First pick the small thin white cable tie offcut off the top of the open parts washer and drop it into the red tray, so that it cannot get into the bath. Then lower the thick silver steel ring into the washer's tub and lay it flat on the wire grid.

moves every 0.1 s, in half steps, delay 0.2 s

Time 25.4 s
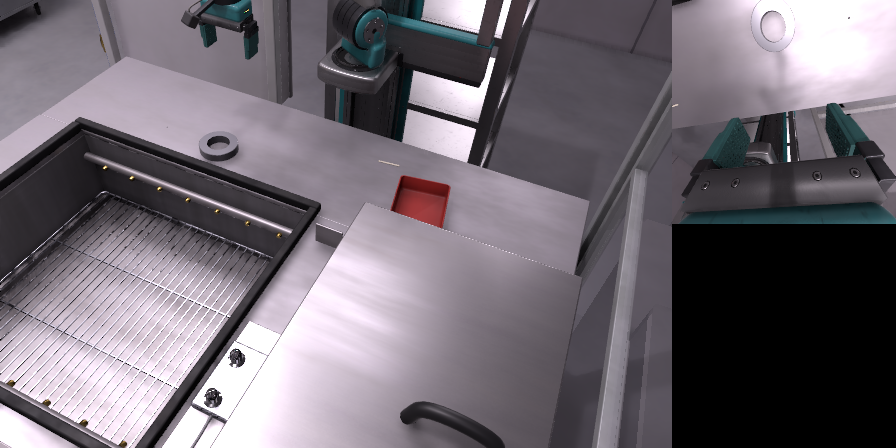C546 R452656533500600500411500545094e512575573

hold
R511502496500504500500
R529504491500510500500
R554508482500518500500
R574510473500526500500
R592512468500532500500
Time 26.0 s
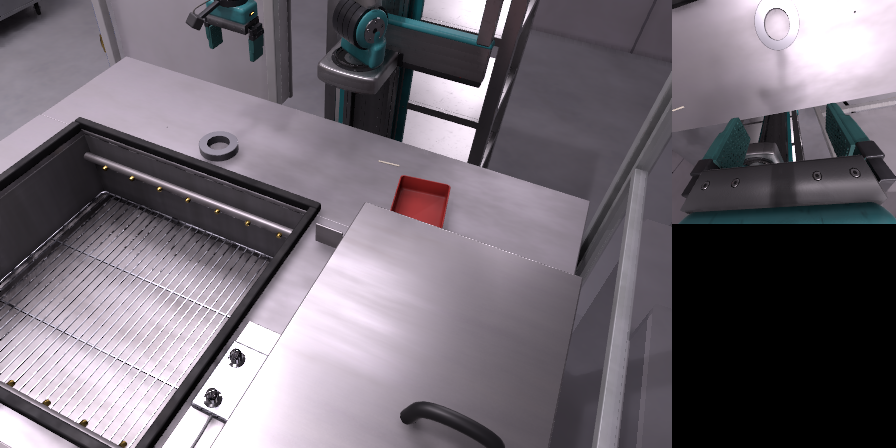C546 R458657531500600500414500551094e515575574

R600514466500534500500
R604516466500534500500
R603516464500534498460
R603514464500536498460
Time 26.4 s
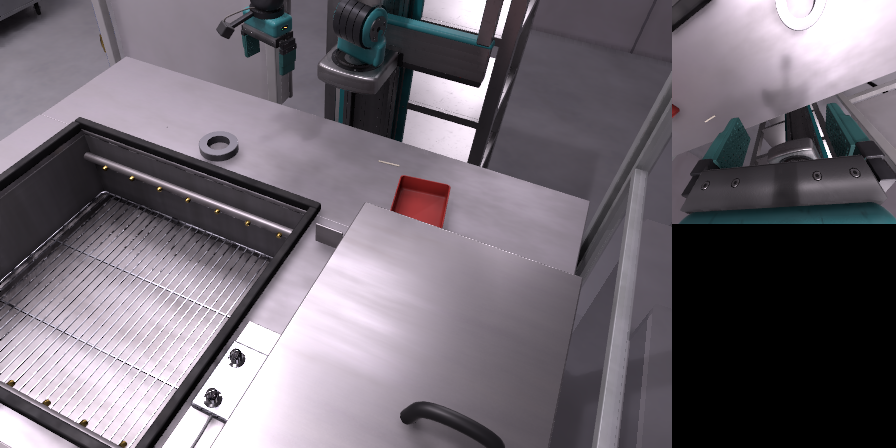C546 R478660524499600501429499571094e522574578

R603516464498536498460
R601516464498536498468
R604520466500536498500
R601524464500538498500
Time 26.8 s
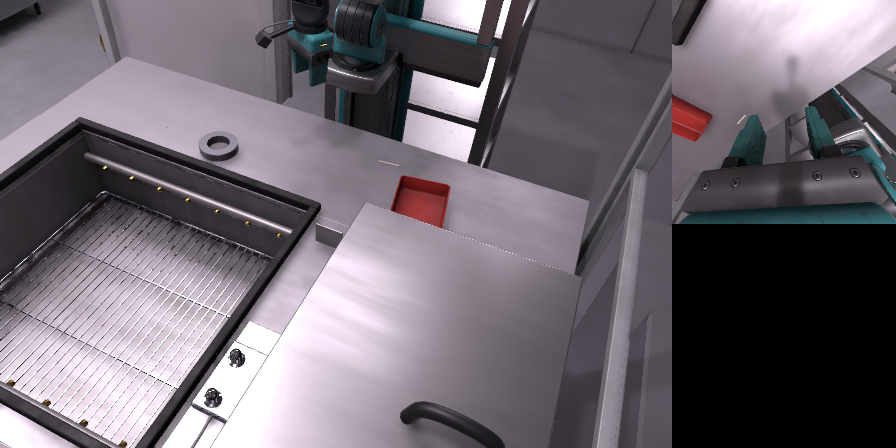C546 R500664516499600500451500587032e525574579

R598528467500538498500
R592532468500536498500
R588536468500538500500
R580544470500538500500
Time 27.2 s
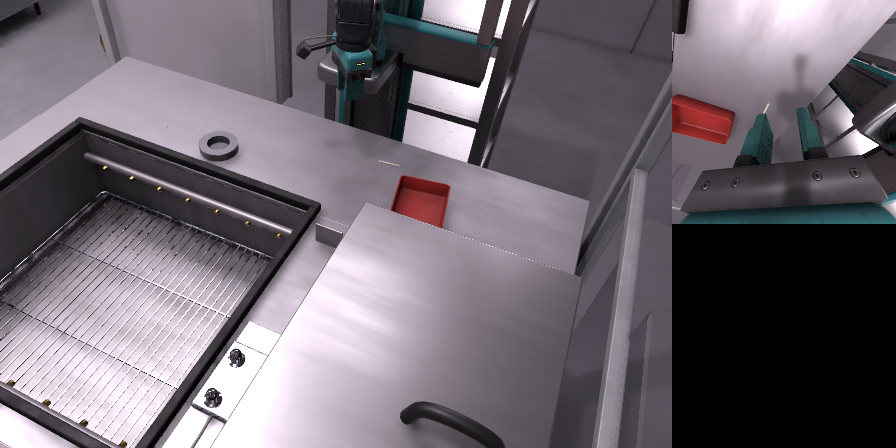C546 R521670509500600500476500597033e525574573

R571552475498538498500
R561562479498538498500
R550572483500538498500
R532582486500536498500
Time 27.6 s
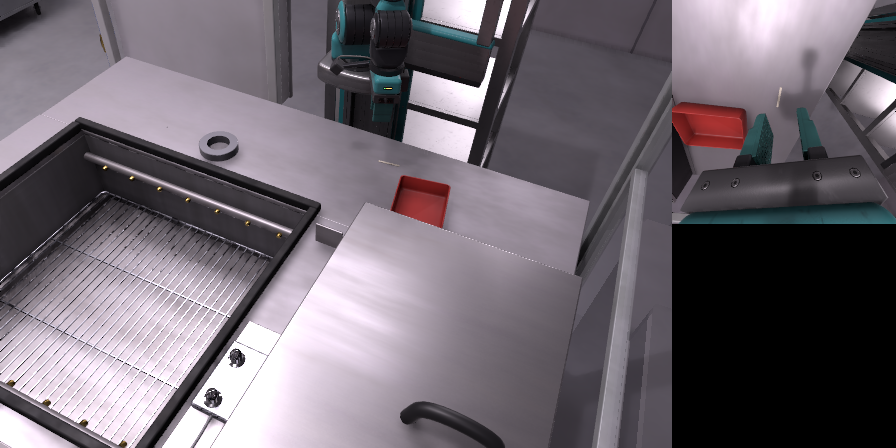C546 R537680504499600500505500600033e529577560

R515588493500532498500
R506576497500526500500
R502558500500518500500
R500532500498510500500
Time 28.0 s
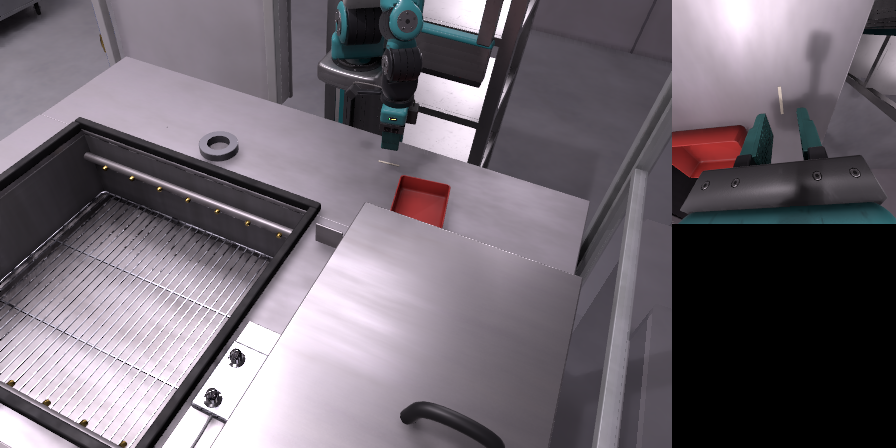C546 R541698502500600501528499596033e533583544

R498514500
hold
hold
R500500498
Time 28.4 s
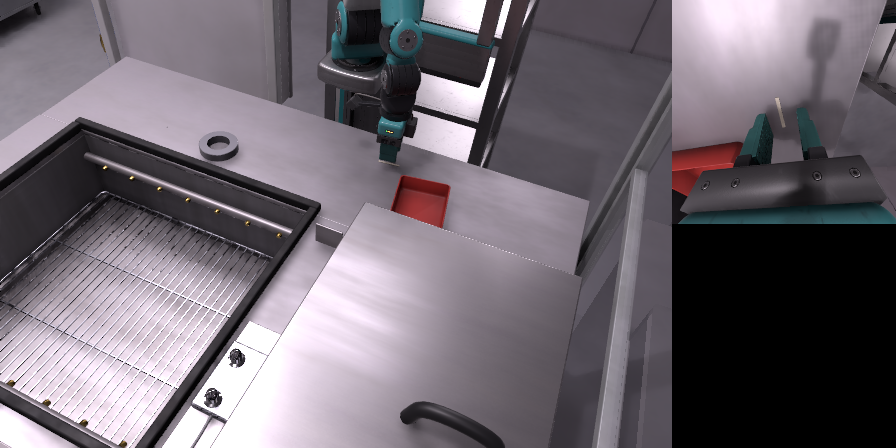C546 R541702502500600500533500595033e534585541

R499510496500502500500
R499522494
R499524494500502500500
R499522496
R500516500
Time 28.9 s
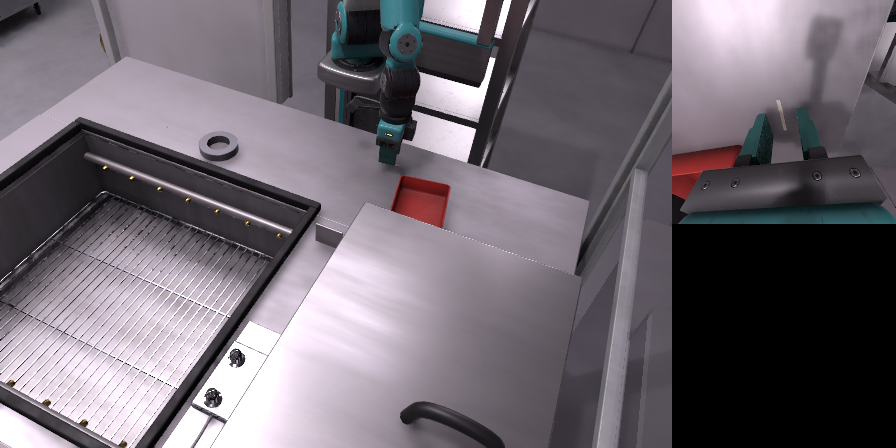C546 R541705501500600500534500594033e534587537

R500508500
R500502500
hold
R500500500500500500468
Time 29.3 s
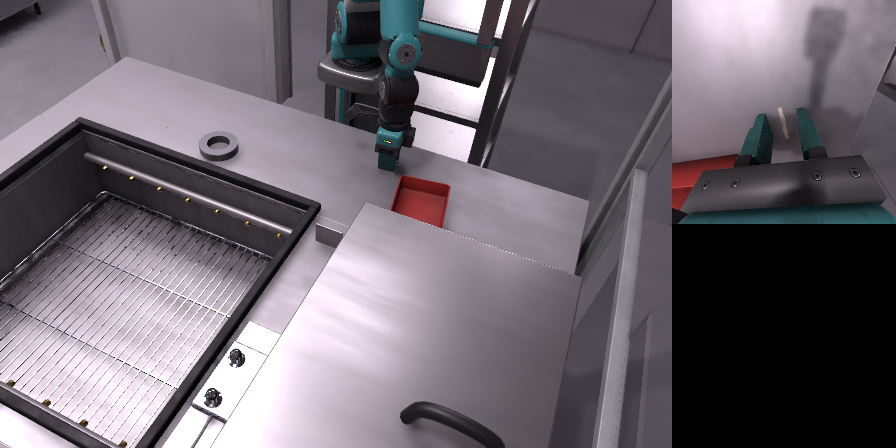C546 R541708501500600500534500594033e535588535

hold
hold
hold
hold
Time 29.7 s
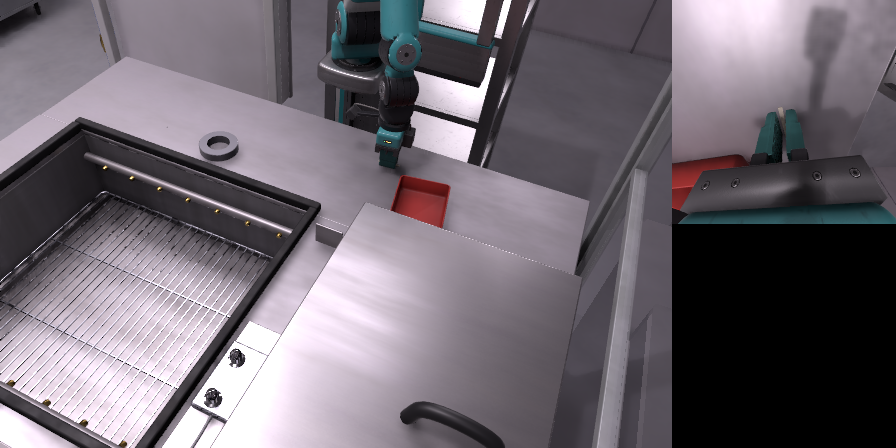C546 R541708501500600500534500594004e535588535

hold
R500492500
R500476500
R500460498
R501446494
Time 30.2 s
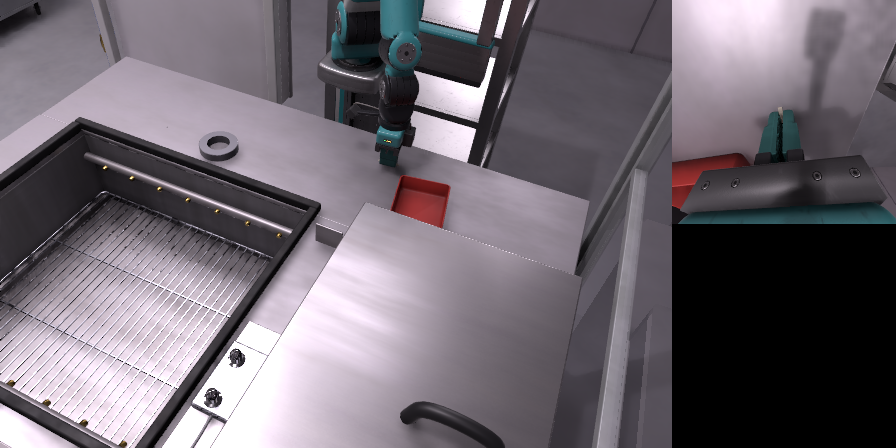C546 R541706501500600500534500594004e534587537

R504446489
R504458485
R502476487
R501490494
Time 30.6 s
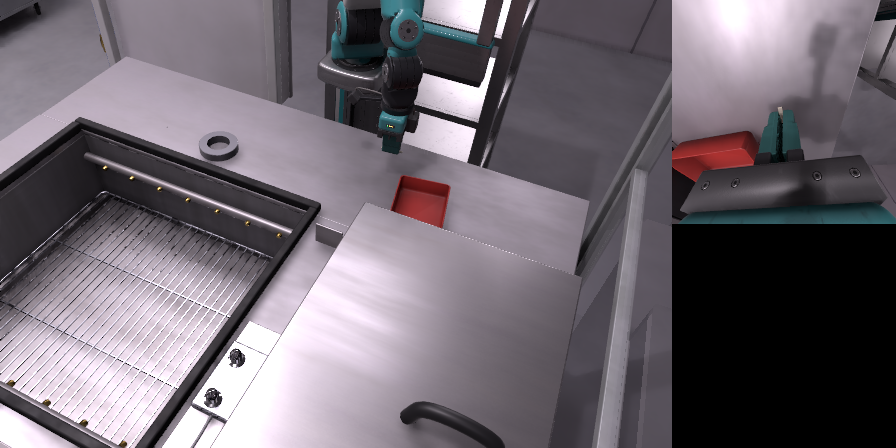C546 R541695499500600500534500594004e533583545

hold
hold
hold
R505496483
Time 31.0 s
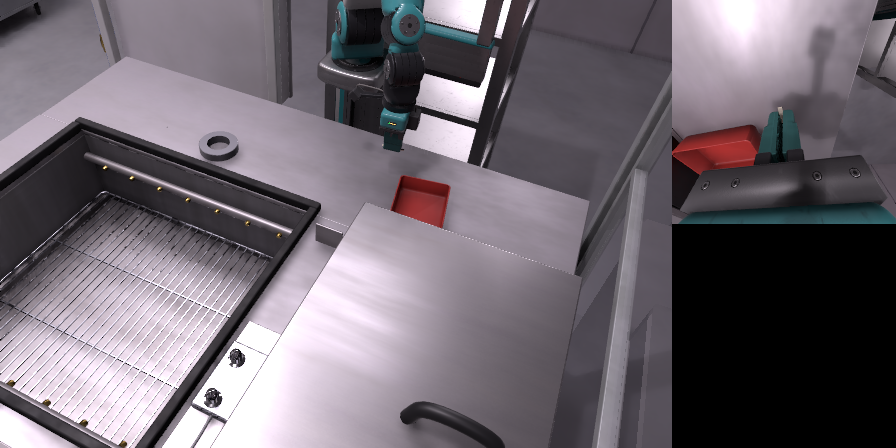C546 R541694498500600500534500594004e533582545

R511492459
R517492434
R522492417
R526496402
R528500396
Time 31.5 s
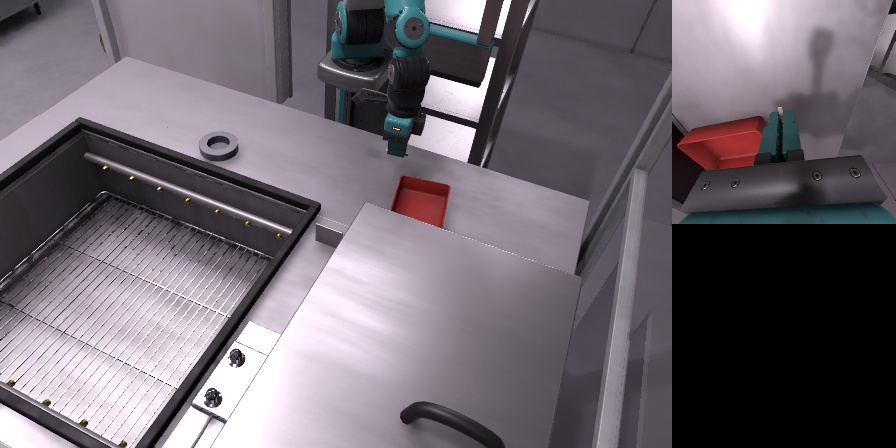C546 R544693488499600500534500594004e534586538

R525506400
R523510411
R517512432
R511510458
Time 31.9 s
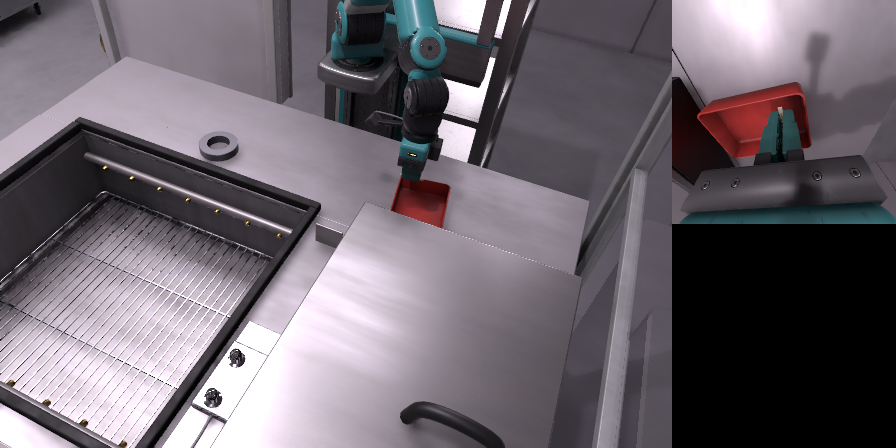C546 R550693467499600500534500594004e538596525

R506504479
hold
R500500500
hold
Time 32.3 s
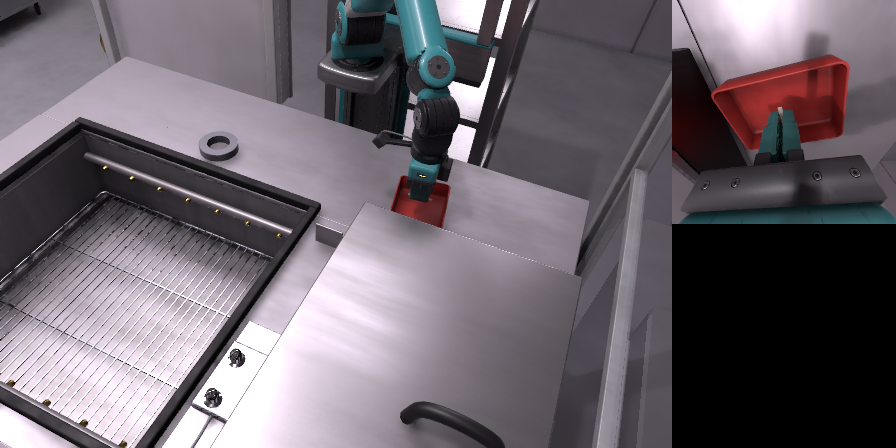C546 R552695459500600500534500594004e539600521

R500502500
R500510500
R500522500
R498534500
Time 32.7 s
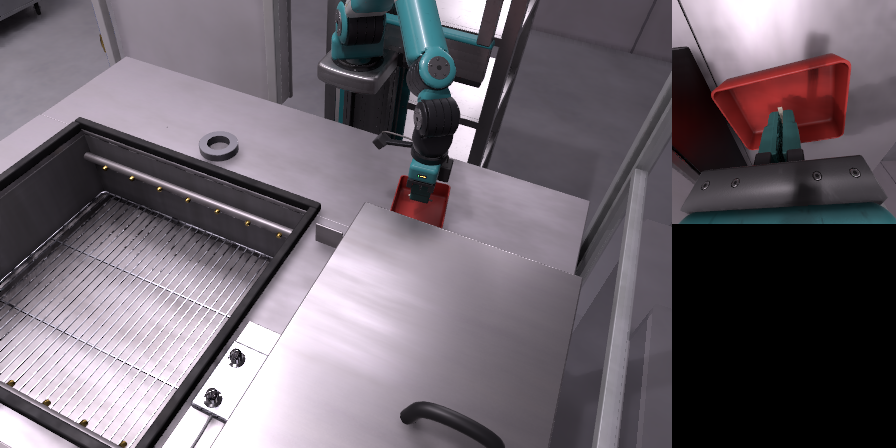C546 R552696459500600500534500594004e539600521

R498540500
R500536500
R500524500500500500528
R500512500
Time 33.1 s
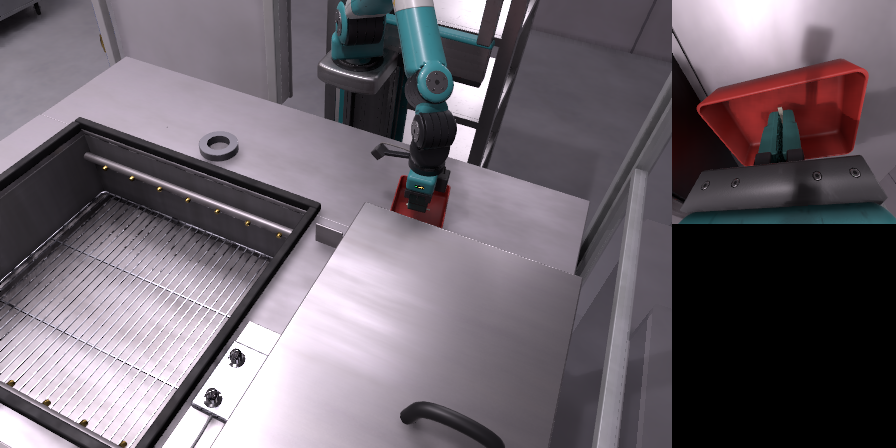C546 R552703458500600500534500594004e539604517

hold
R500500500
hold
hold
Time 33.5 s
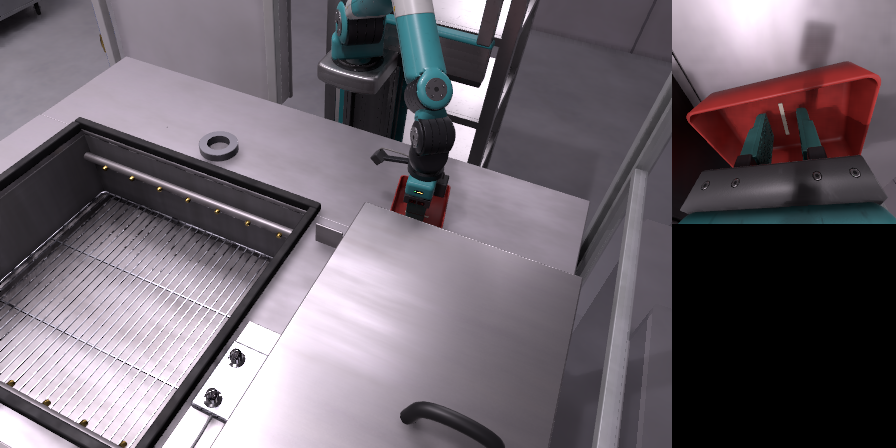C546 R552705458500600500534500594032e539604517

R500480500
R496460503
R482442511
R463436521
R437448535
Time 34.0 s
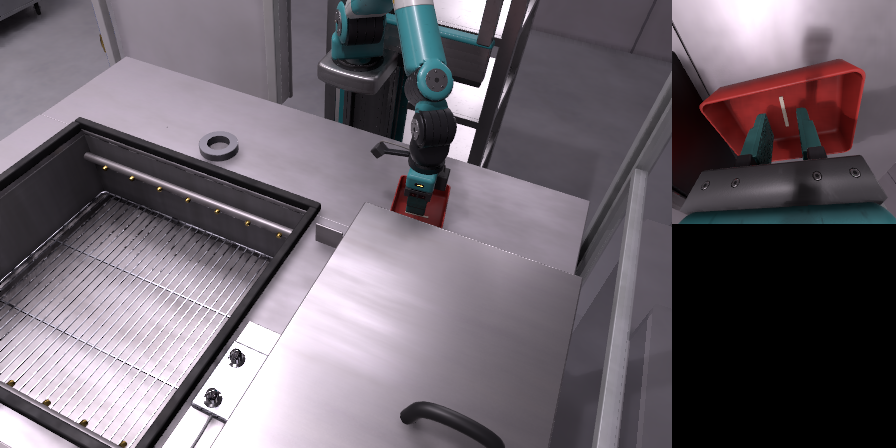C546 R550698459500600500534500594032e538600520

R417474547500500500521
R406492553
R406498553
R404500553
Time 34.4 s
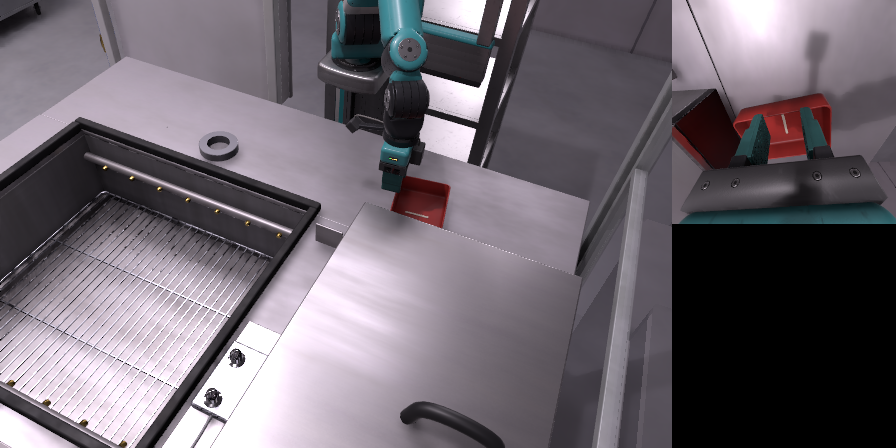C546 R534690469500600499534501594053e529591530

R406500553
R406502553
R408502553
R408502553
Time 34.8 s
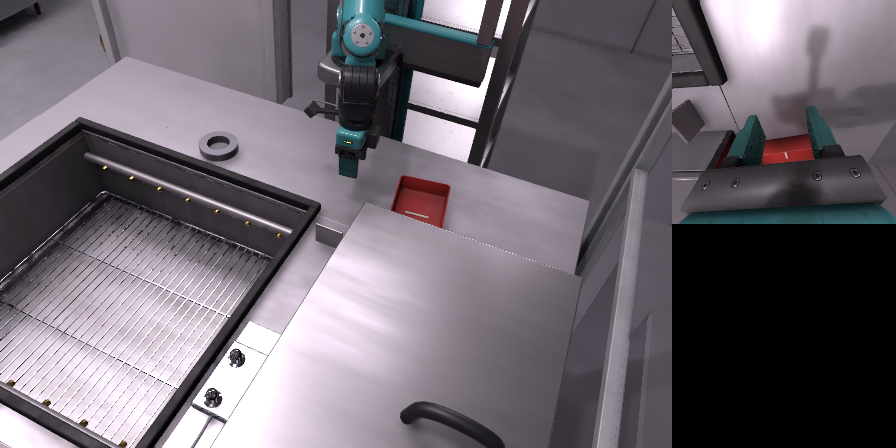C546 R513691480500600499534501594053e520587537

R404502553
R404502553
R406502553
R406504553
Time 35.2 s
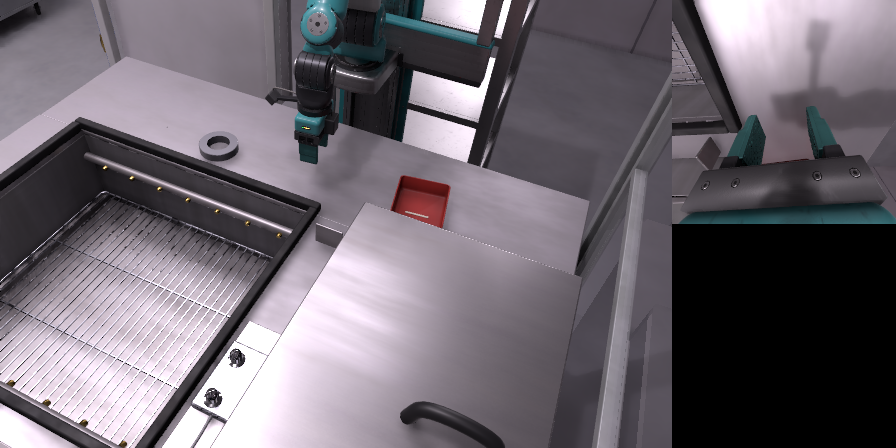C546 R493691492500600499534501594053e511584543

R404504553
R406504553
R406504553
R406508553
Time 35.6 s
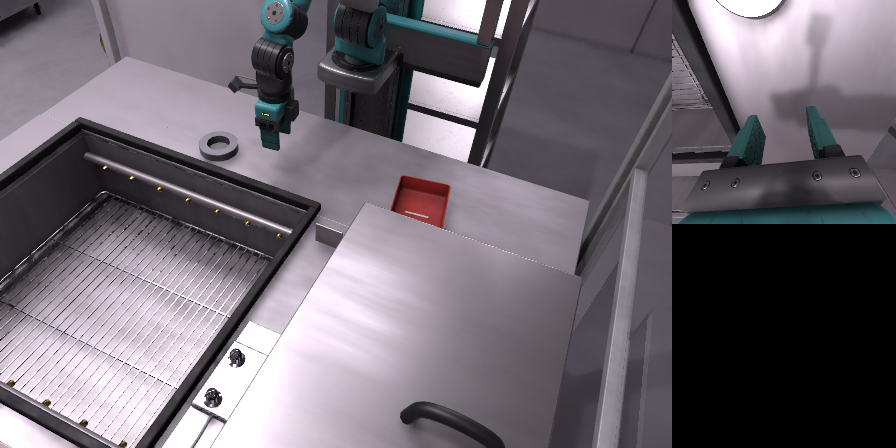C546 R472692503500600499534501594053e502585547

R408512553
R413518548
R426526541
R448530529
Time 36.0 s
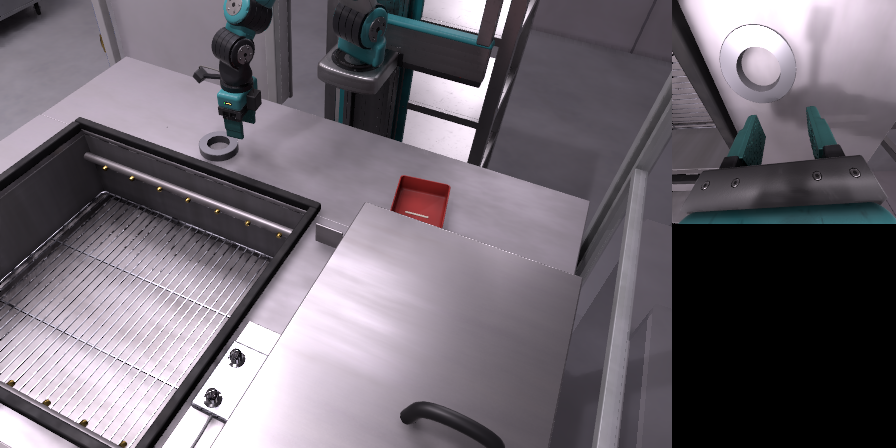C546 R452694515500600500534500594053e491587551

R474528515
R490518504
hold
hold
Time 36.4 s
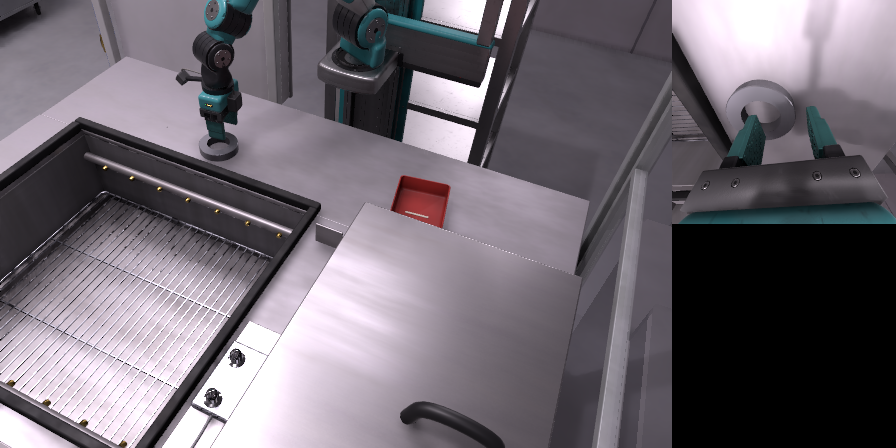C546 R444700519500600500534500594053e485591550

hold
R502512502
R502526502
R502530500
R502524500
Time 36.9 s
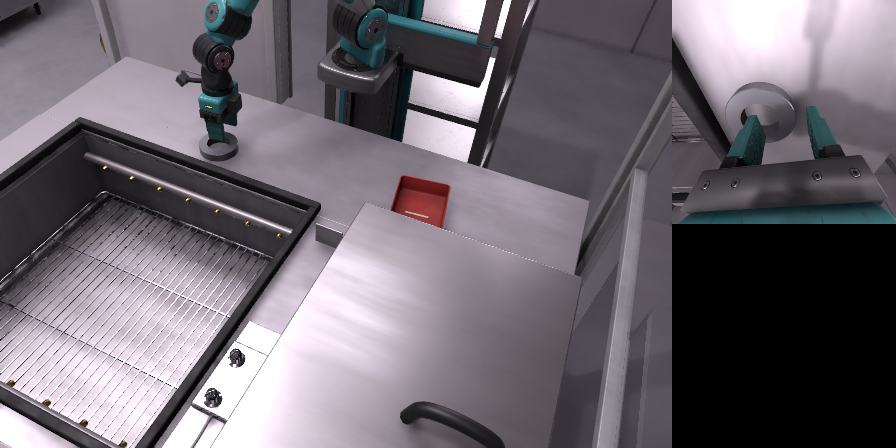C546 R445702519500600500534500594053e484592549

R500518500
R500510500
hold
hold
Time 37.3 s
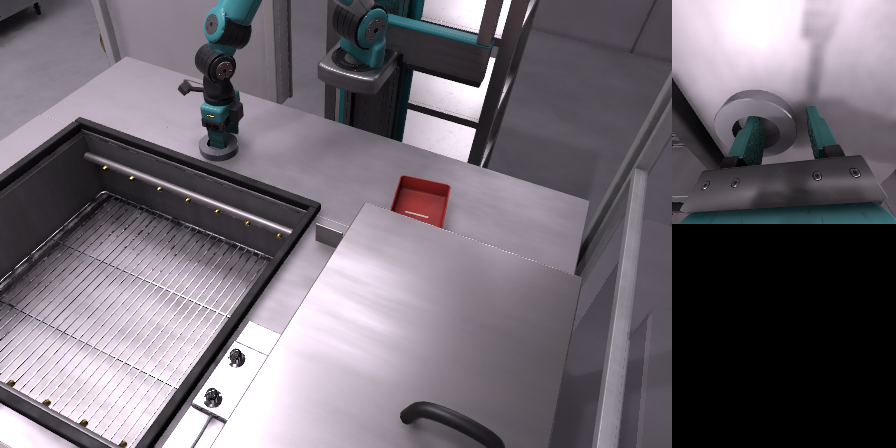C546 R445707519500600500534500594053e482594548

R500500502500500500460
R500500500500500500460
R500500500500500500460
R502500500500500500474
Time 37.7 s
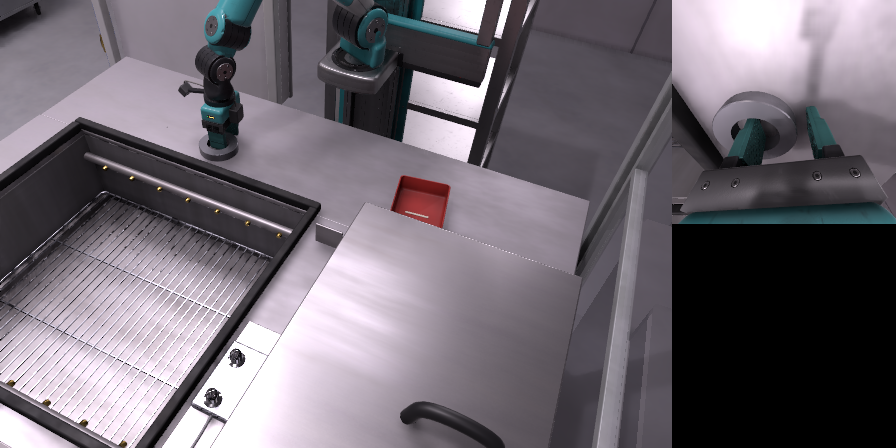C546 R445707519500600500534500594032e482594548

R500496500
R500484500
R500466498
R501446494
R500432488
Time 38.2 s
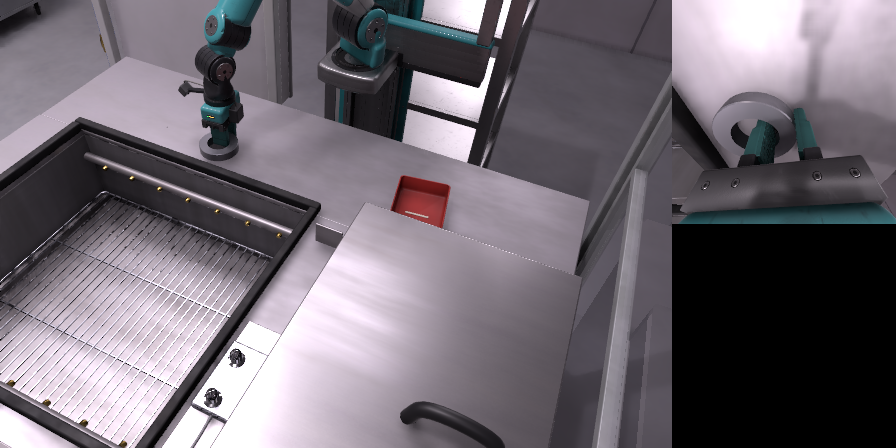C546 R445705519500600500534500594027e483593548

R500442486
R500458486
R499478492
hold
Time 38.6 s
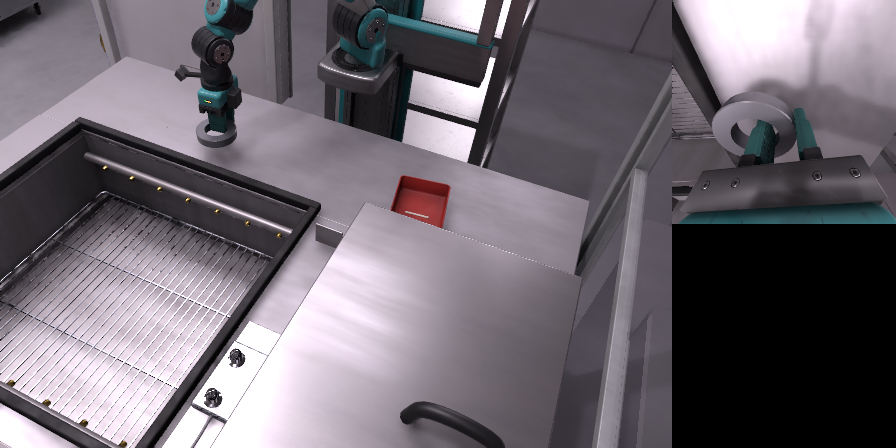C546 R445694517500600500534500594026e488588551

hold
hold
R501496482
R501494459
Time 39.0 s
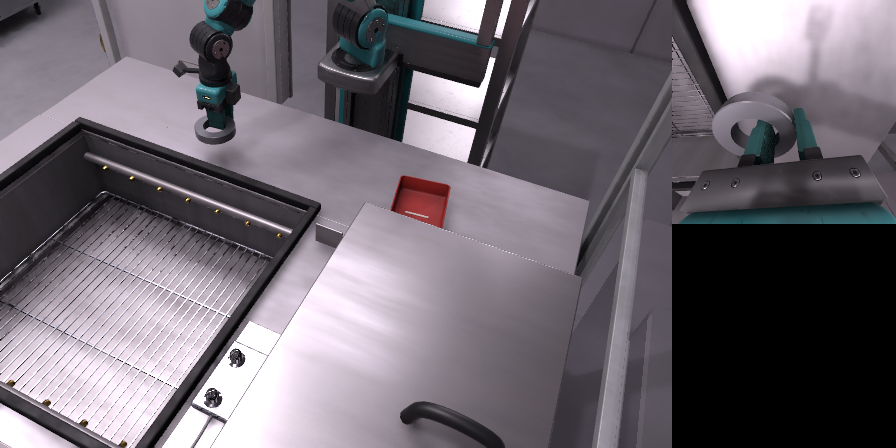C546 R445692516500600500534500594026e489588552

R499492433
R498490417
R499490401
R500492394
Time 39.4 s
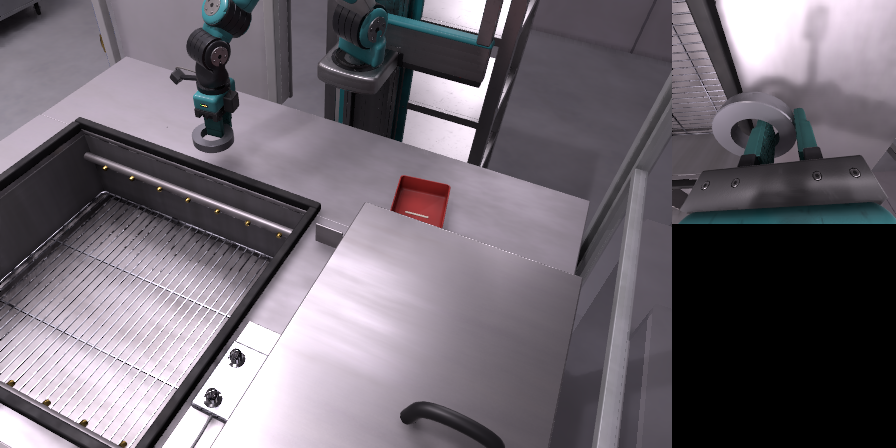C546 R445692503500600501534499594026e488592545

R498498397
R498504395
R498516395
R499528401
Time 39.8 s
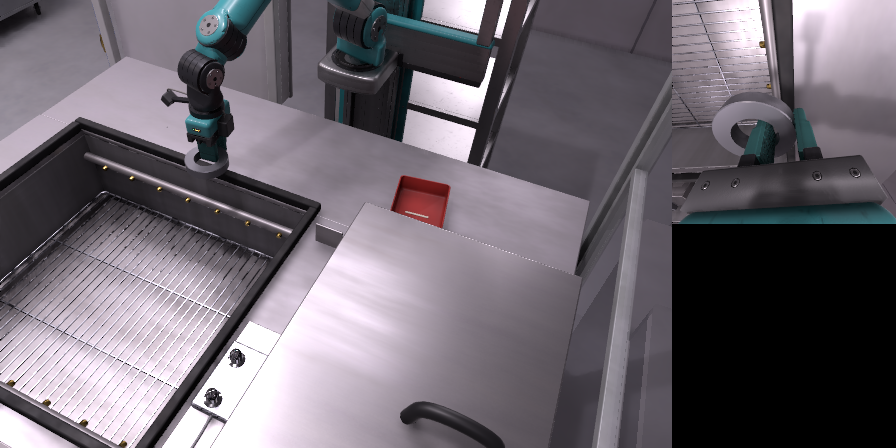C546 R444692480500600501534499594026e486601532

R500546409
R498560419
R497576438
R498590452
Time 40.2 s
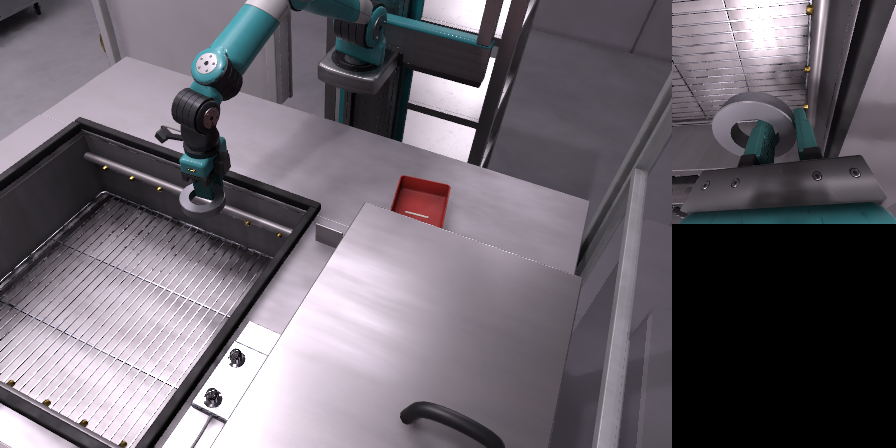C546 R444702461500600501534499594026e483617519

R499596472
R499600484
R499600494
R498602500
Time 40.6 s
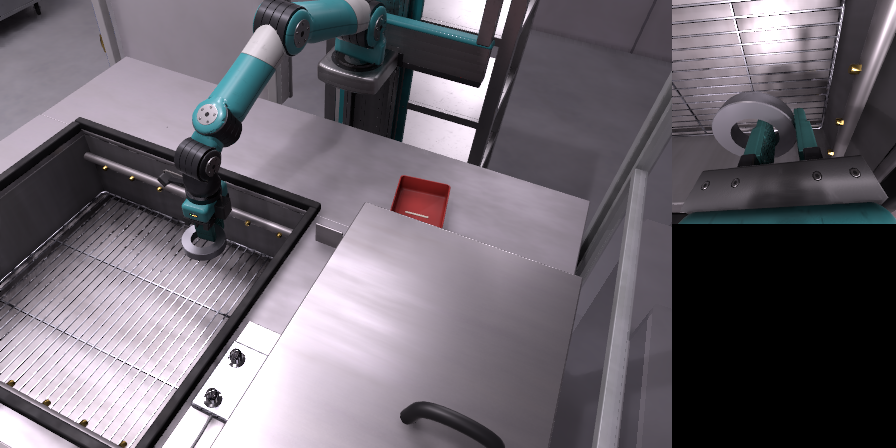C546 R444723453500600501534499594026e481635511

R498598502
R498584502
R500566500
R498546500
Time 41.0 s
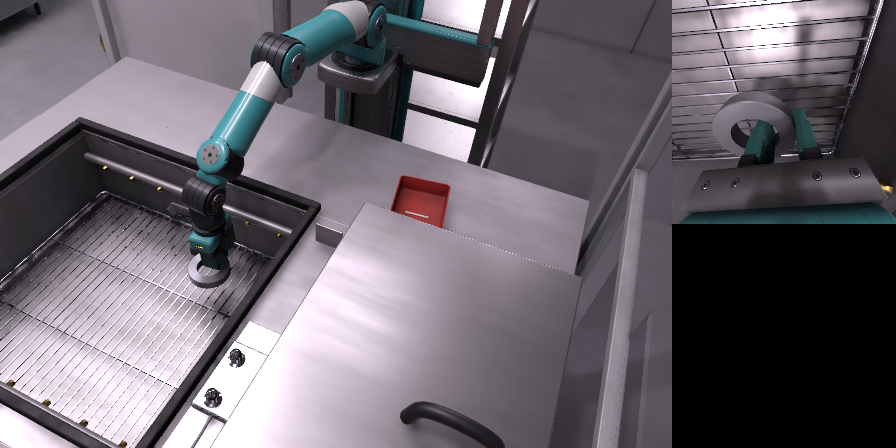C546 R444744453500600501534499594026e479651508

R498528500
R500520500
R500516500
R500516500
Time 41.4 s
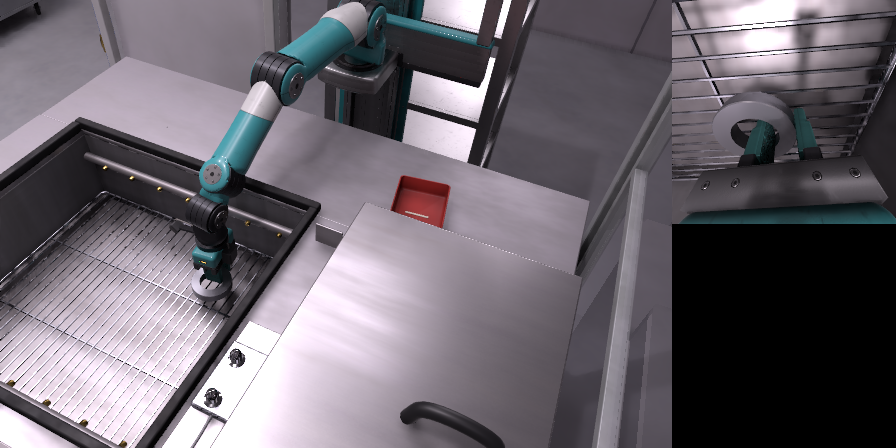C546 R444753453500600500534500594026e479659508

hold
R500502500
hold
hold
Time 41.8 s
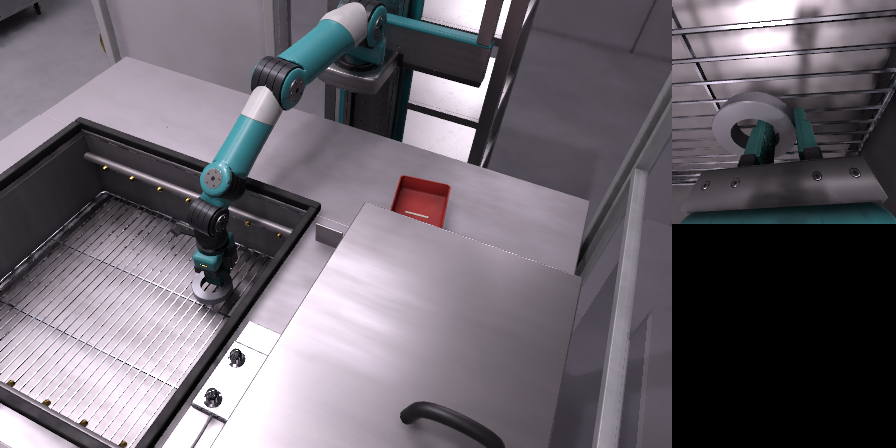C546 R444755453500600500534500594026e479660508

R500496500
hold
hold
hold
R500496500
hold
hold
hold
R500500500500500500514
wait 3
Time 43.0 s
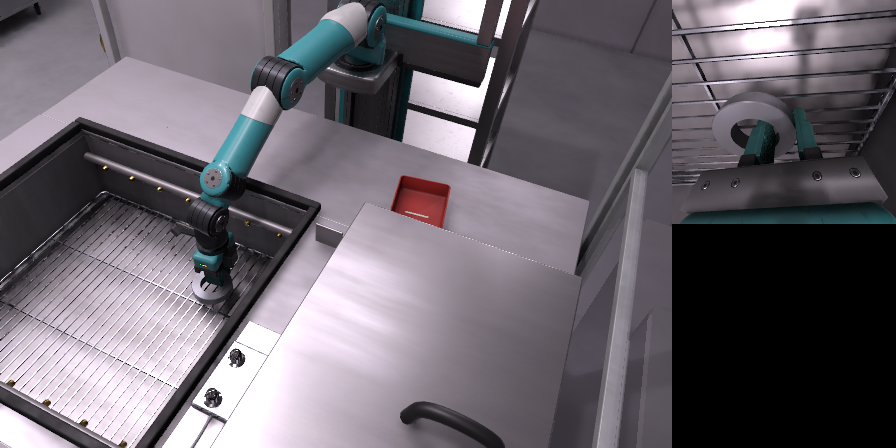C546 R444755453500600500534500594039e478660508

R500498500
R500486500
R500468500
R500446500
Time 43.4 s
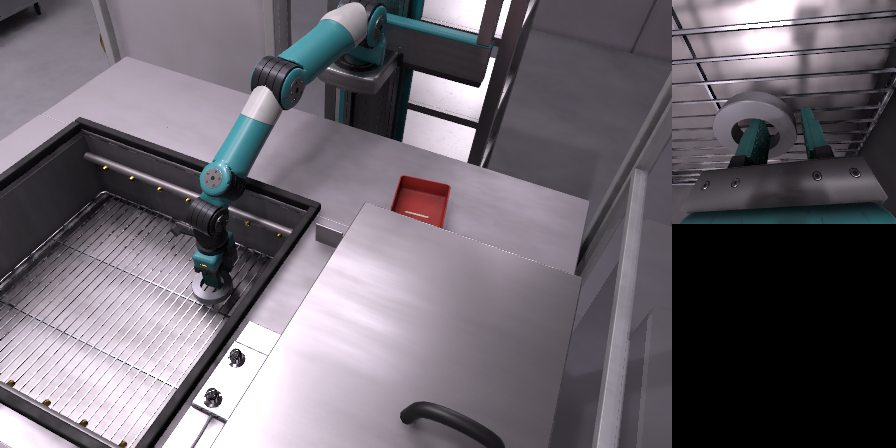C546 R444753453500600500534500594040e479659508

R500426500
R502408502
R502400502500500500540
R500394500500500500540
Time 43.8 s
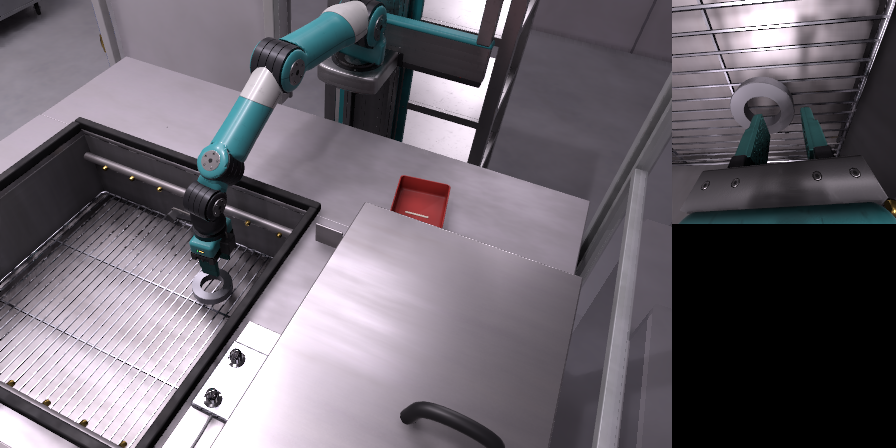C546 R444738453500600500534500594040e479646509

R500396500502500500540
R500396500502500500520
R502392500
R503398506
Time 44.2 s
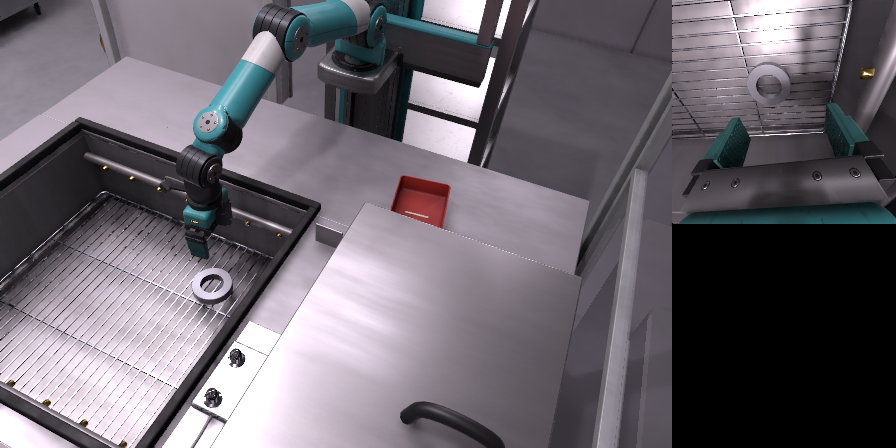C546 R444715453499600500534500594094e482630512

R508402513
R517414527
R525438538
R525462538
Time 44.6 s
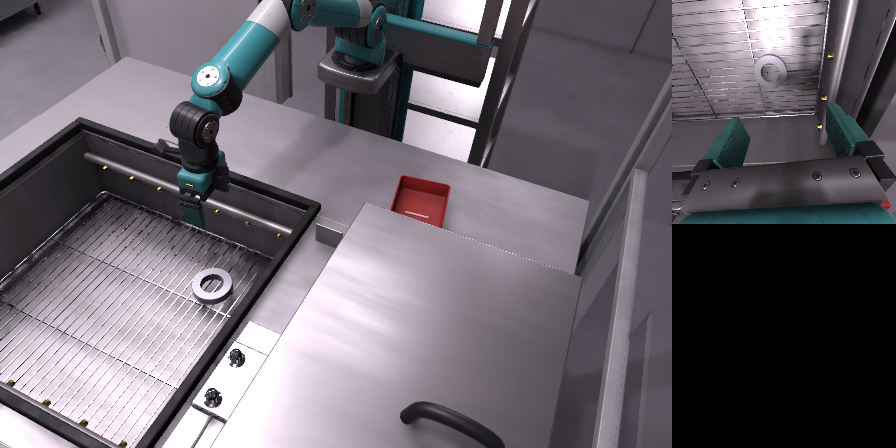C546 R446695457499600500534500594094e485617518

R519482529
R511496516
hold
hold
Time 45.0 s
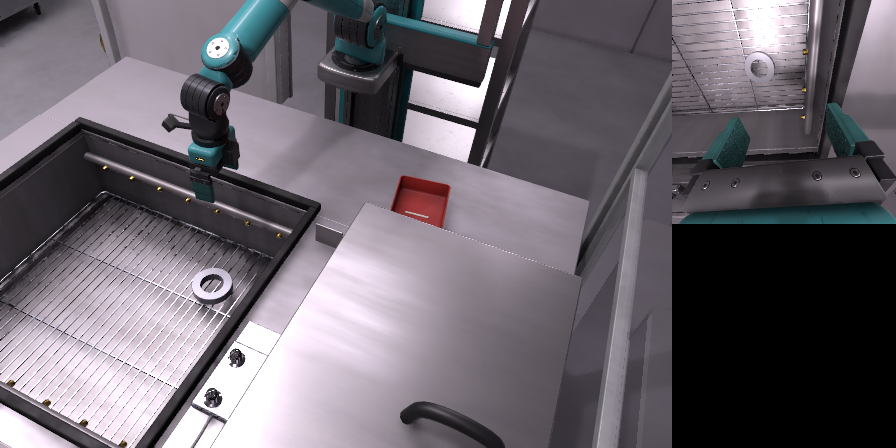C546 R450689463499600500534500594094e489608523

hold
hold
hold
hold
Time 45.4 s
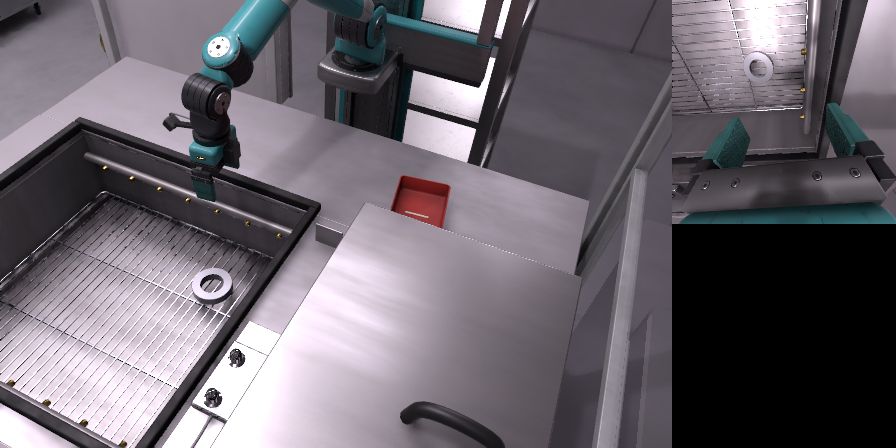C546 R450689463500600500534500594094e489608523

hold
hold
hold
hold
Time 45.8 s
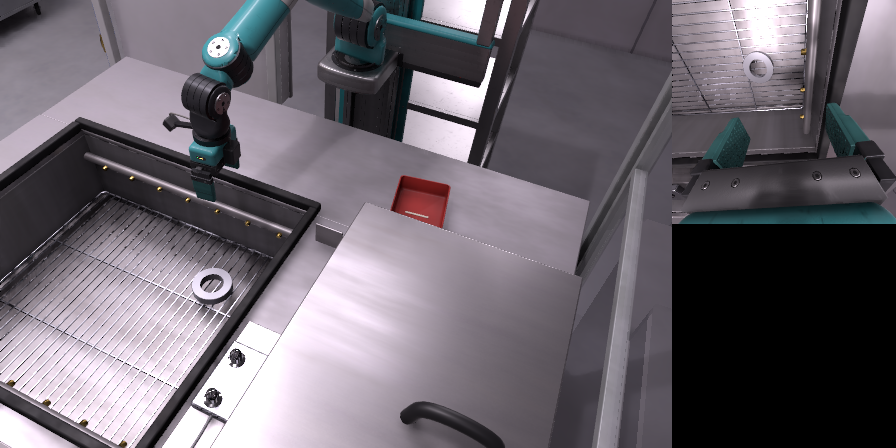C546 R450689463500600500534500594094e489608523

done
